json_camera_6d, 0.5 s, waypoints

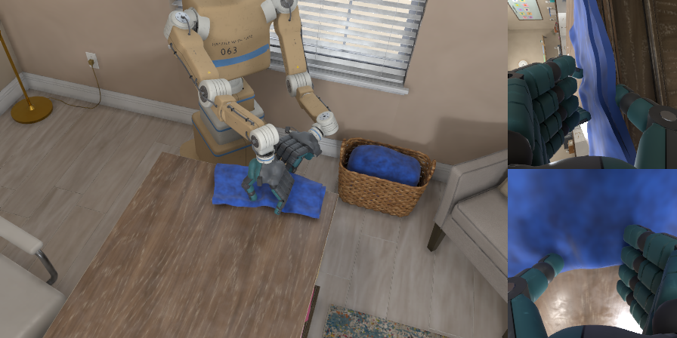R 48 102 1717, 6 77 64, 95 16 -27, 77, tips 0 -53 180, 43 49 183, 14 49 183, -14 49 183, -43 49 183. L 100 -7 1830, -71 65 -27, 18 54 82, 42, tips 0 37 180, 43 -31 184, 14 -31 184, -14 -31 184, -43 -31 184. Camera 2145, 0 -68 -73
{"right": {"position": [0.048, 0.102, 1.717], "rotation": [0.310, -0.622, 0.719, 0.949, 0.158, -0.273], "gripper": 0.077, "thumb": [0.000, -0.053, 0.180], "index": [0.043, 0.049, 0.183], "middle": [0.014, 0.049, 0.183], "ring": [-0.014, 0.049, 0.183], "little": [-0.043, 0.049, 0.183]}, "left": {"position": [0.100, -0.007, 1.830], "rotation": [-0.680, -0.537, 0.499, 0.179, 0.538, 0.824], "gripper": 0.042, "thumb": [0.000, 0.037, 0.180], "index": [0.043, -0.031, 0.184], "middle": [0.014, -0.031, 0.184], "ring": [-0.014, -0.031, 0.184], "little": [-0.043, -0.031, 0.184]}}

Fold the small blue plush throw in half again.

{"right": {"position": [0.048, 0.105, 1.719], "rotation": [0.314, -0.624, 0.715, 0.947, 0.155, -0.281], "gripper": 0.078, "thumb": [0.000, -0.053, 0.180], "index": [0.043, 0.049, 0.183], "middle": [0.014, 0.049, 0.183], "ring": [-0.014, 0.049, 0.183], "little": [-0.043, 0.049, 0.183]}, "left": {"position": [0.096, 0.003, 1.820], "rotation": [-0.680, -0.538, 0.499, 0.180, 0.538, 0.824], "gripper": 0.038, "thumb": [0.000, 0.033, 0.180], "index": [0.043, -0.031, 0.183], "middle": [0.014, -0.031, 0.183], "ring": [-0.014, -0.031, 0.183], "little": [-0.043, -0.031, 0.183]}}
